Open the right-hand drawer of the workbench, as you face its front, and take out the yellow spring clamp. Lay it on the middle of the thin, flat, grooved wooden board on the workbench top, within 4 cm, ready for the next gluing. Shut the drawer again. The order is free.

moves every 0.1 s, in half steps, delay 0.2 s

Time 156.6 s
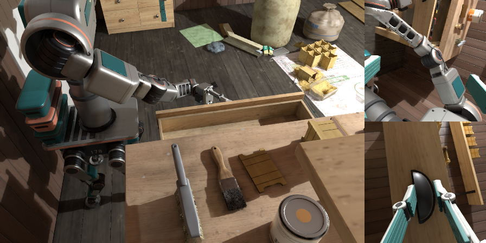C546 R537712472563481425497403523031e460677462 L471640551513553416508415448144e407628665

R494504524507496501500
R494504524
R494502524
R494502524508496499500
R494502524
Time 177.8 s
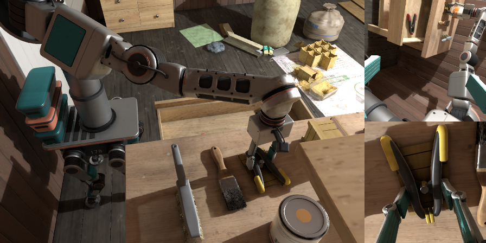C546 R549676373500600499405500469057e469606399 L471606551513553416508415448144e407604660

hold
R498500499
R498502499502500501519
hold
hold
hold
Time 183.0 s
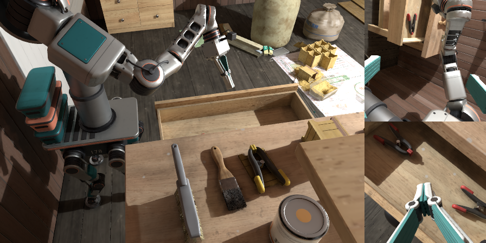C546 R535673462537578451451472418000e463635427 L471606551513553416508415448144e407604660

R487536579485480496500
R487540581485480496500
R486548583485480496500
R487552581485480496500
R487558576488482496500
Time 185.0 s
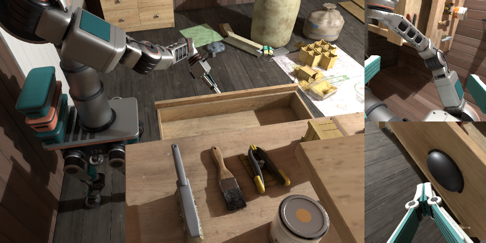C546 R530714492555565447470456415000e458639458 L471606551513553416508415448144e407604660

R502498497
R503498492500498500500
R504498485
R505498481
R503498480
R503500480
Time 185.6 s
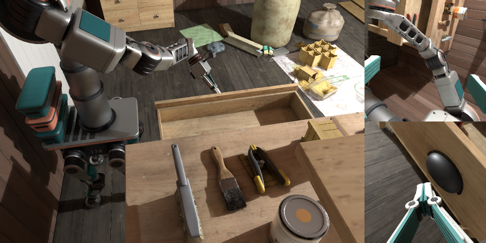C546 R531714491555565447471456415000e459639456 L471606551513553416508415448144e407604660

R503500477
R505500471
R505500464
R508500448498504499500
R509500439497506498500
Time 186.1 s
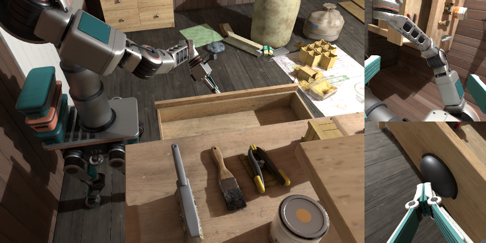C546 R531714487556565448471457415000e460640451 L471606551513553416508415448144e407604660

R512500433495508496500e505498461
R511500430495508496500
R513500424495508496500
R513500419495508496500
R514500417495510496500
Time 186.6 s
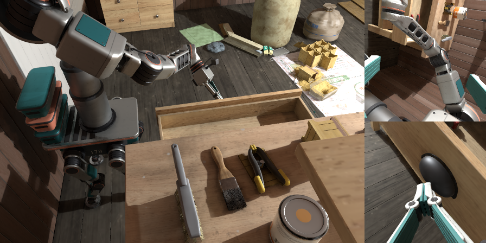C546 R533714476555563445468456416000e461640442 L471606551513553416508415448144e407604660

R514500417495510496500e503496457
R514502417495510496500
R514502417494510495500
R514502417494510495500
R514502417495508496500
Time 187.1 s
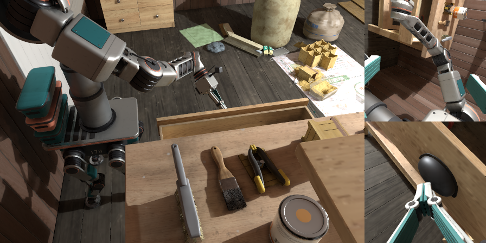C546 R536714461553561441462454419000e461640433 L471606551513553416508415448144e407604660

R514502417495508496500e502492458
R515502415495508496500
R515502415495510496500
R515502415495510496500
R515502418495510496500
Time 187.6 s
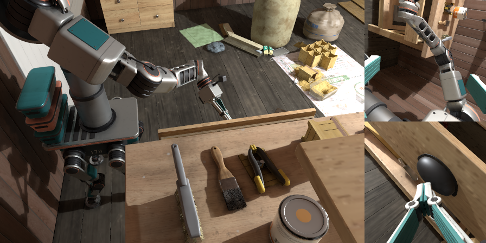C546 R538714446552557436457453423000e461639425 L471606551513553416508415448144e407604660

R513502421494508498500
R512502426494508498500e501490473
R512502433
R511502437497506498500
R508502441
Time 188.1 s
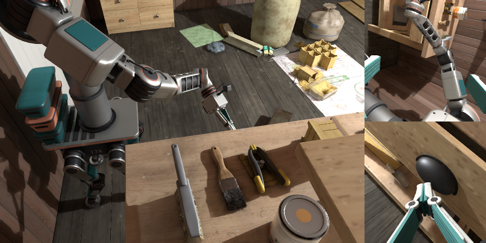C546 R541715431549554432452452427000e461637420 L471606551513553416508415448144e407604660

R508502448
R506500454
R505500461
R503500470
hold
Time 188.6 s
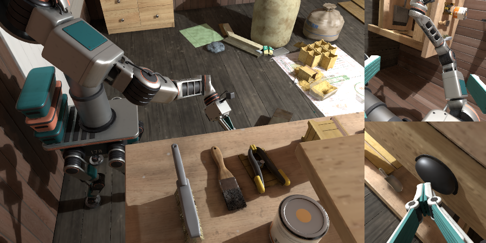C546 R542715421548553431450452428000e460636415 L471606551513553416508415448144e407604660

hold
hold
hold
R500500490
R503500487
R502500481
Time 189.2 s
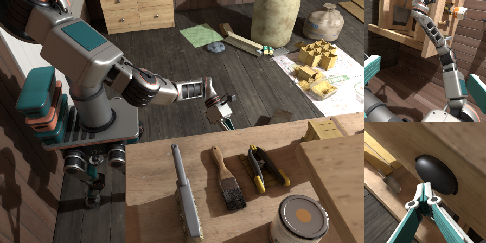C546 R543715419548554431450452428000e460636413 L471606551513553416508415448144e407604660

R503500480
R504500478
R504500478
R504500478
R504500478
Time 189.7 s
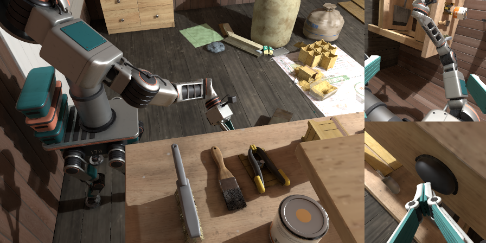C546 R543715416548554431450452428000e460636412 L471606551513553416508415448144e407604660

R503500480
R502500481
R502500484e502490494
R501500488
R502500491
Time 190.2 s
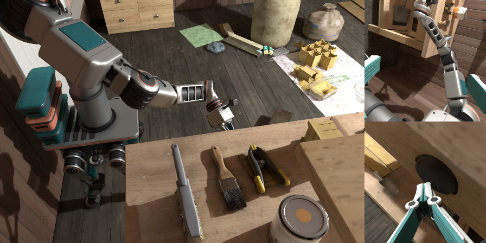C546 R544715413548553430450451428000e459635410 L471606551513553416508415448144e407604660

R502500491
R502500491
R502500491
R502500491
R502500491
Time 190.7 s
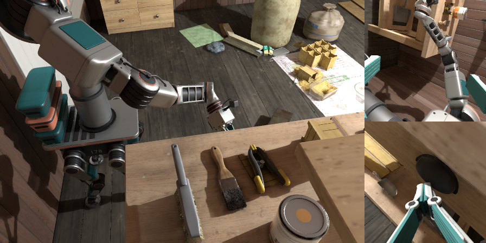C546 R544715411548553430450451428000e460634410 L471606551513553416508415448144e407604660

R501500488
R503500487
R502502484
R500500500500500500500
hold
hold
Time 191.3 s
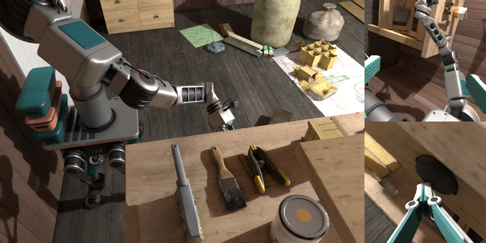C546 R544715411548554431450452428000e459634409 L471606551513553416508415448144e407604660

hold
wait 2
R497496508
R492492517
R484484531
R478478544
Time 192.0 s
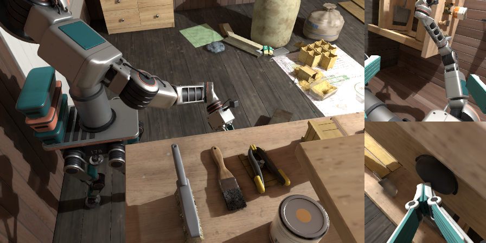C546 R544714412548554431450452428000e459634409 L471606551513553416508415448144e407604660

R474470550
R470466558500502500536
R467462558e501504508
R466462560498500499540
R467458558497500500540
